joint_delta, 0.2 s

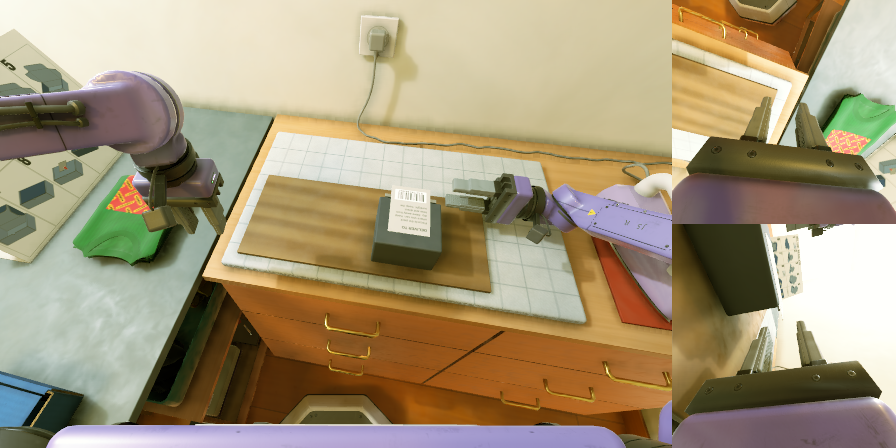R joints 102 65 45 88 46 -79 -15, 523 -237 105, 18 98 0, 0 0 100, 36. L joints 150 50 41 123 -33 -89 79, 409 213 162, 0 0 -100, 1 100 0, 36. Torso joints 705. Base. Head 0 55. Camera 122 0 571, 57 0 -82, 0 -100 0

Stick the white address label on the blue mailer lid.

R500493502509500517490500
